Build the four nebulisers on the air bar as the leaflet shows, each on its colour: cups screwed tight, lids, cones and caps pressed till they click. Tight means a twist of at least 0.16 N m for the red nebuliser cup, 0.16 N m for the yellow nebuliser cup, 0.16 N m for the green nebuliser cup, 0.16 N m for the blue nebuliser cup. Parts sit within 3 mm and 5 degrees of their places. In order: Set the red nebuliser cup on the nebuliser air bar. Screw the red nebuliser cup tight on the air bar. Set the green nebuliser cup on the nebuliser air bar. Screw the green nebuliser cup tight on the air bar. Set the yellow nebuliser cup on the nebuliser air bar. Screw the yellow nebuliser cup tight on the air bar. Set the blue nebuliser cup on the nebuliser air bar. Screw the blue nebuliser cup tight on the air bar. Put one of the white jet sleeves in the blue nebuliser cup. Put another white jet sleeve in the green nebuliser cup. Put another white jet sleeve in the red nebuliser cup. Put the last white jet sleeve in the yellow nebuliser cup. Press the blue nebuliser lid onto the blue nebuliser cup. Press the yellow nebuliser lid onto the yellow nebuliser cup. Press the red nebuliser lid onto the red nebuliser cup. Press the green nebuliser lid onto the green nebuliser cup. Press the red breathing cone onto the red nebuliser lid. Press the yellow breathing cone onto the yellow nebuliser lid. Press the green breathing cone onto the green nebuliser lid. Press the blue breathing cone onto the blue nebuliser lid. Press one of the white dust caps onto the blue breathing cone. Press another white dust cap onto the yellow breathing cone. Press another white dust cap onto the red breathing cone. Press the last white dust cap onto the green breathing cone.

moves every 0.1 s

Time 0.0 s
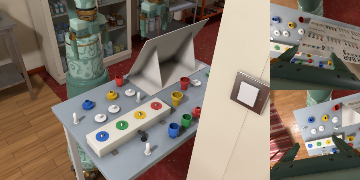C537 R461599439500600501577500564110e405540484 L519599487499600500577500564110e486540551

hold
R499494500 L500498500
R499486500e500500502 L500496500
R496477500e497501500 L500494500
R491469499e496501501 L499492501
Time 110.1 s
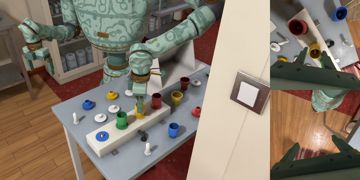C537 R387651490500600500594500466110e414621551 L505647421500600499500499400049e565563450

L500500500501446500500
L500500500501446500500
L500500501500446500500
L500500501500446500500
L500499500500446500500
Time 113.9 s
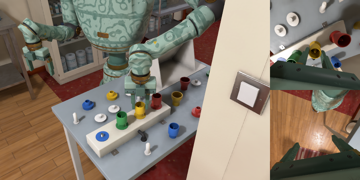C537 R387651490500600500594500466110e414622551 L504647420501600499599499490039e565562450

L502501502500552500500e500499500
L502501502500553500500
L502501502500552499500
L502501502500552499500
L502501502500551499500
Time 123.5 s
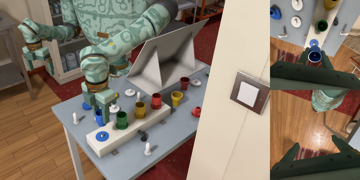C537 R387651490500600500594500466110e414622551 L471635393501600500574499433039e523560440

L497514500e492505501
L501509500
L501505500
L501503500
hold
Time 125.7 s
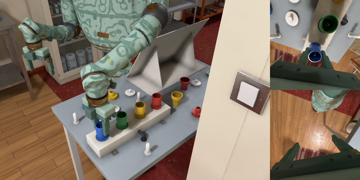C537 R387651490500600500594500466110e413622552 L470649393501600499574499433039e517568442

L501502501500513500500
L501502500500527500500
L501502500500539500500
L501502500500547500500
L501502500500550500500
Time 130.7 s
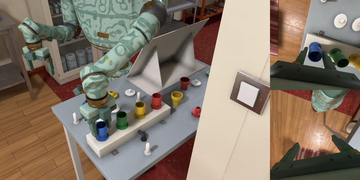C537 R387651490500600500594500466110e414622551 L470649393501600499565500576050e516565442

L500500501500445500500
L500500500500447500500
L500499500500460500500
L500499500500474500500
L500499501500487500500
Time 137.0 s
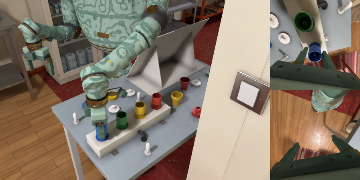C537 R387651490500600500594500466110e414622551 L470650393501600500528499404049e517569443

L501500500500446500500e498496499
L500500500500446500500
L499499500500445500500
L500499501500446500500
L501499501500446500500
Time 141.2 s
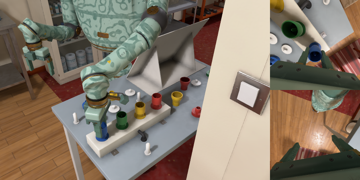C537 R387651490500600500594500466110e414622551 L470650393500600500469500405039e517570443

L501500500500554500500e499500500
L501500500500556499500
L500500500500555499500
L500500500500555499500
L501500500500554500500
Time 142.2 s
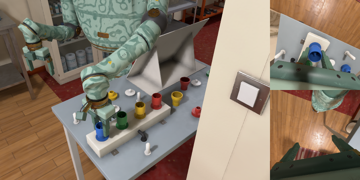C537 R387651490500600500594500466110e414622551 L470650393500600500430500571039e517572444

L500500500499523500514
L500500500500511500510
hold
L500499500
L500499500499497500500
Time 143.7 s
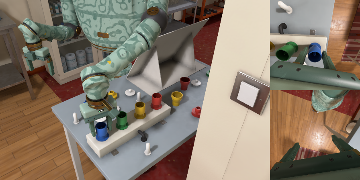C537 R387651490500600500594500466110e414622551 L470650393500600500418500443049e517571444

L500500501500445500500
L500500501500445500500
L501500501500446500500e499495498
L500499501500446500500
L500499500500446500500
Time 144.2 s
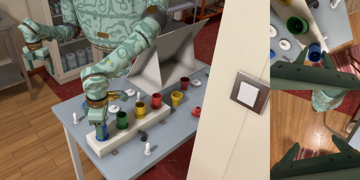C537 R387651490500600500594500466110e414622551 L470650393501600499507499400049e517569443

L500500501500446500500
L501499500500446500500
L501499500500445500500
L500500500500446500500e498495499
L499500501500446500500
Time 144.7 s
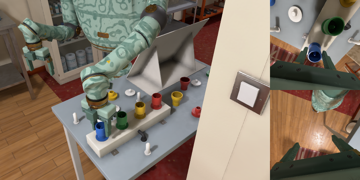C537 R387651490500600500594500466110e414622551 L470650393501600500589499454049e516568443

L500499500500445500500
L501499501500445501500
L501499501500446500500
L500499500500446500500e497495499
L499499500500446500500
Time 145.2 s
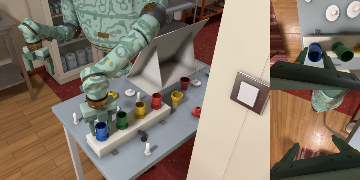C537 R387651490500600500594500466110e414622551 L470650393501600500585499553049e515566442

L500499500500446500500
L500500501500446500500
L500500501500447500500
L500500501500460500500
L500499500499474500500e499495499
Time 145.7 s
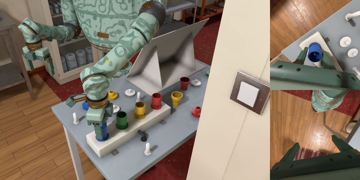C537 R387651490500600500594500466110e414622551 L470650393501600500507500600049e515565442

L500499500499487500500
hold
hold
L500500500500501500480
hold
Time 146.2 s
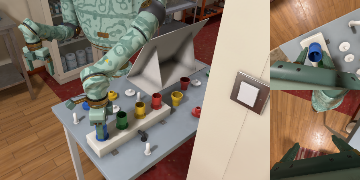C537 R387651490500600500594500466110e413621552 L470650393501600499496501600039e514564442

L500500500500500500500
hold
hold
hold
L500500500500514500500
L500500500500529500500
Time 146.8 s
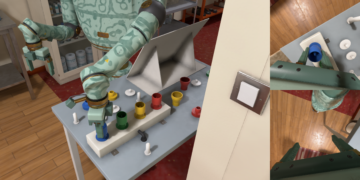C537 R387651490500600500594500466110e413621552 L470650393501600499510501599039e514565442

L500500500500541500500
L500500500501549500500
L500500500501552500500
L500500500500553500500e500501500
L500500500500553500500
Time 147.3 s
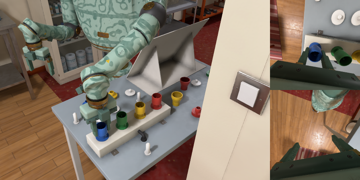C537 R387651490500600500594500466110e413621552 L470650393500600499586500551039e515566442

L500500500500552500500
L500500500500552500500
L500500500500553499500
L500500500500553499500
L500500500500553500500e500501500
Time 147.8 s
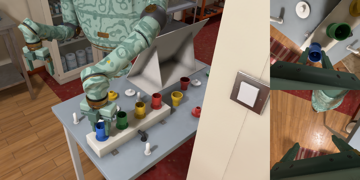C537 R387651490500600500594500466110e413621552 L470650393500600500590500456039e516569443

L501500500500553500500
L501500500500553499500
L500500500500553499500
L500500500500553500500
L500500500500552500500e500500500
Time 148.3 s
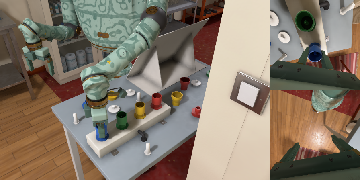C537 R387651490500600500594500466110e414622551 L470650393500600500512500401039e516570443

L501500500500553500500
L501500500500553500500
L501500500500552500500
L500500500500552500500
L500500500500553500500
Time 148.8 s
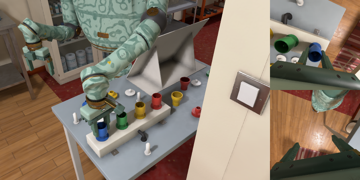C537 R387651490500600500594500466110e414622551 L470650393501600500424501435039e516571444

L500500500500554500500e500499500
L500500501500552500500
L500500500500539500500
L500500500500524500500
L500500500500512500500
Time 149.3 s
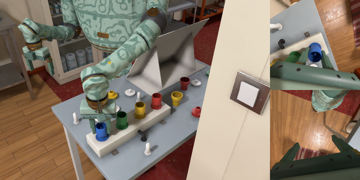C537 R387651490500600500594500466110e414622551 L470650393500600500400500498040e517572444

hold
hold
L500500500500501500518
hold
hold
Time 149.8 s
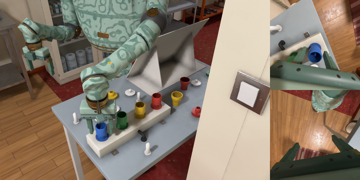C537 R387651490500600500594500466110e414622551 L470651393501600500400501500058e516572444

L500499501
L500498501
L500491500500496500500
L500482500500492500500
L500473502500487500500
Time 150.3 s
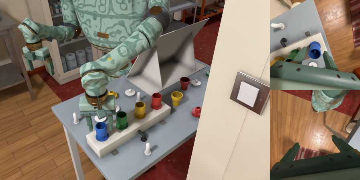C537 R387651490500600500594500466110e414622551 L470645393501600500400501491058e518570443

L498466504500483500500
L488467512500482500500
L478473521500482500475e500482495
L471487528501482499500
L467498533501481500500
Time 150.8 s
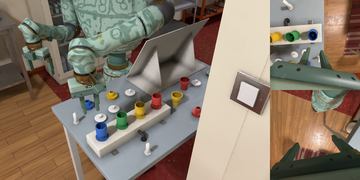C537 R387651490500600500594500466110e414622551 L460633403501600499409501459033e521561440

L466505534501481500500
L467506533500481500500
L468506532500482500500
L470506531500483500500
L475508525501486500500
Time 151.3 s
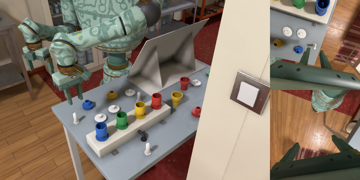C537 R387651490500600500594500466110e414622551 L443636419501600499428500431033e511563442

L482511518501489500500
L491512509
L498511503
L501508500
L500505500e500499501
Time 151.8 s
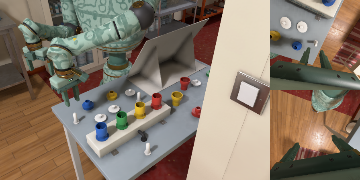C537 R387651490500600500594500466110e414622551 L439642423501600500433501426033e506566444

hold
L500500500
hold
hold
hold
L500508500499499501500
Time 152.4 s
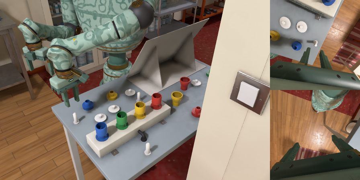C537 R387651490500600500594500466110e413622552 L439643423501600499433500426033e505565444

L500518499
L501525499
L500528500
L500525500
L500518500
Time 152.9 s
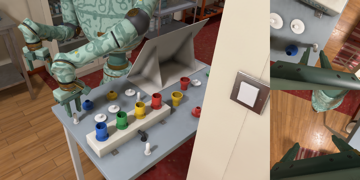C537 R387651490500600500594500466110e413622552 L439656422500600499433500425033e502573448

L500511500
L500506501
hold
L500500500
L500499500499500500474
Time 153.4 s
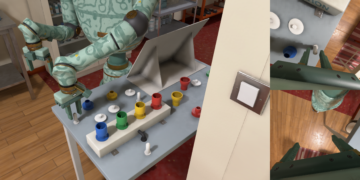C537 R387651490500600500594500466110e413622551 L439658422500600499433499425031e501575450

hold
hold
hold
L500499500
L501494500
L501488500
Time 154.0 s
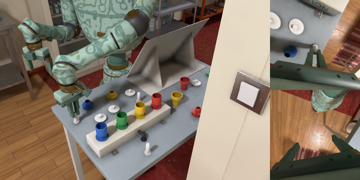C537 R387651490500600500594500466110e413622552 L439657422500600498434499425013e502575449

L500481500
L500478501
L500485501501500500500
hold
hold
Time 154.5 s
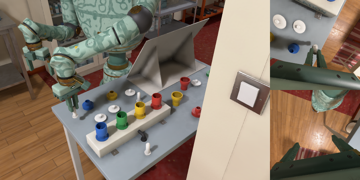C537 R387651490500600500594500466110e413622552 L439650422500600499434499425013e504571447

hold
L502491498500496500500
L505482495500491500500
L513477489500487500500e512482489
L520475482500484500500
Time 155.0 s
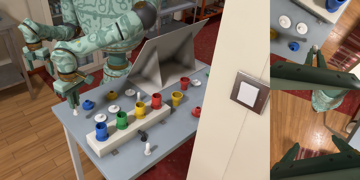C537 R387651490500600500594500466110e414622551 L443642419500600498445498416013e507566444

L527473475501482500500
L531474471501481500500
L533475470501481500500
L532476470500482500500
L531476470500482500500
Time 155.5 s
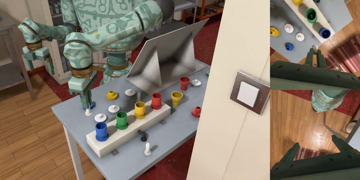C537 R387651490500600500594500466110e414622551 L460629403500600499478499403013e521557439

L529479473500483499500
L525485476500486499500
L520492481500489500500
L512501489
L504508497
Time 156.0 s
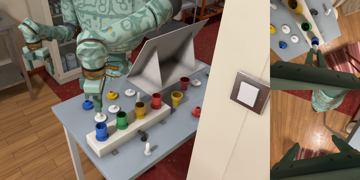C537 R387651490500600500594500466110e414622551 L471625393500600499497499400013e526554439

L500509500
L500505500
L500502501
L500501501
hold
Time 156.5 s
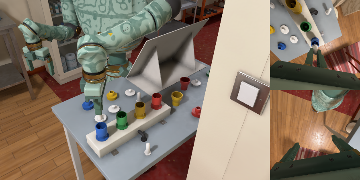C537 R387651490500600500594500466110e414622551 L470627393500600499497499400013e526556439

hold
hold
L500505500
L500511500500500499500
L500513500
L500513500
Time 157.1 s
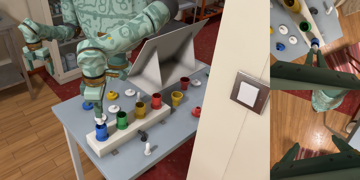C537 R387651490500600500594500466110e414622551 L470631393501600499497500400013e524558439

L500513500
L501513500
L500511501
L500509500
L500508500
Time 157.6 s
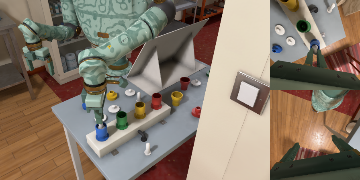C537 R387651490500600500594500466110e414622551 L470637393501600499497499400013e522562440

L500509501
L500509500
L500508500
L500505500
L501503500e499498500
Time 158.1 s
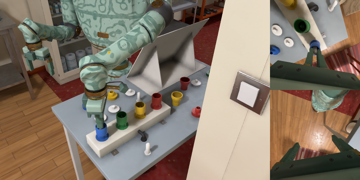C537 R387651490500600500594500466110e414622551 L470642393501600499497499400013e520565441

hold
hold
hold
L500501501500500500519
hold
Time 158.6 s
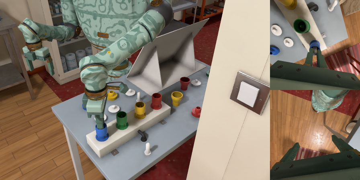C537 R387651490500600500594500466110e414622551 L470642393501600499497499400027e520564441

hold
L500499500
L500494500500499500500
L500487500500498500500
L507481499500497500500
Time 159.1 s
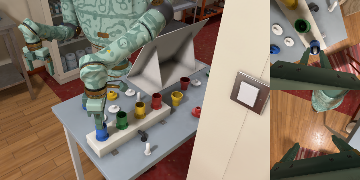C537 R387651490500600500594500466110e414622551 L470640393501600499498499400032e521563440

L517479497500496500500
L530484493501496500500
L540494491501496500500
L545501490500495500500
L547503490500495500500
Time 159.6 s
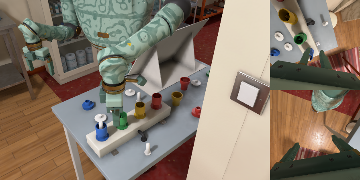C537 R387651490500600500594500466110e414622551 L487634389501600499506499400032e536559440

L546504490500495500500
L543504490500496500500e522499504
L538506491500496500500e517499503
L529508493500497500500
L519511496500498500500
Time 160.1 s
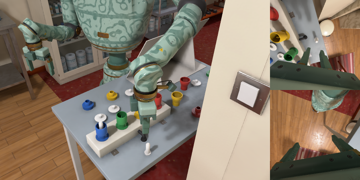C537 R387651490500600500594500466110e414622551 L508638384500600500514500401032e547559442

L509511498
L502510500
L499506500
hold
L500501501
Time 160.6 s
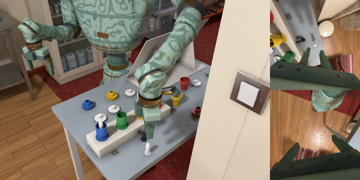C537 R387651490500600500594500466110e414622551 L511642384500600500515500401032e546562442

hold
hold
L500500500
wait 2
L499508501
L499518501
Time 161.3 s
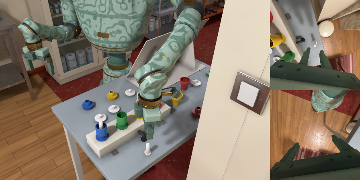C537 R387651490500600500594500466110e414622551 L511644384500600500515500401032e545563442

L500526500
L501529500
L500525500
L500518500
L500511500
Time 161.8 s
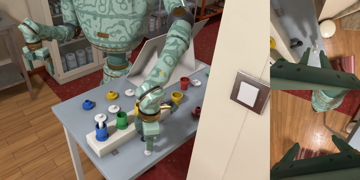C537 R387651490500600500594500466110e414622551 L510657384500600500515500401032e538571444

L500506500
L500502500
hold
hold
L500499500500500500474
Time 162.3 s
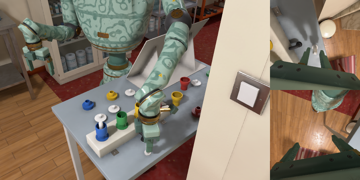C537 R387651490500600500594500466110e414622551 L510659384500600500515500401032e537572444

hold
hold
hold
L500499500
L500494500
L500487500
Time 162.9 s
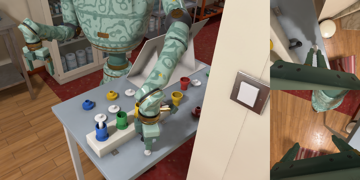C537 R387651490500600500594500466110e414622551 L510658384500600500515500401013e537572444

L500481501
L500479501
L500485501
hold
hold
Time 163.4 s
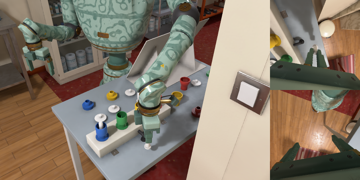C537 R387651490500600500594500466110e414622551 L510650384500600500515500401013e543567443

hold
L498491502500497500500
L495481505500492500500e510485498
L488474512500488500500e513479498
Re501500500 L481471520501485500500
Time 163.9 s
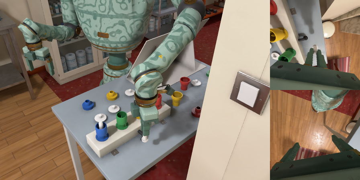C537 R387651490500600500594500466110e413622552 L507642387500600499528499404013e546562443

L474468527501483500500
L470468531501482500500
L470469531501482500500
L471472530501484500500
L475478526501487500500
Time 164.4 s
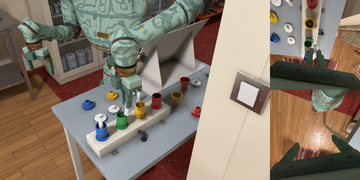C537 R387651490500600500594500466110e414622551 L492626402501600498556498417013e550551442

L480486521501490500500
L488499513
L495508505
L499509501
L500505500500499501500
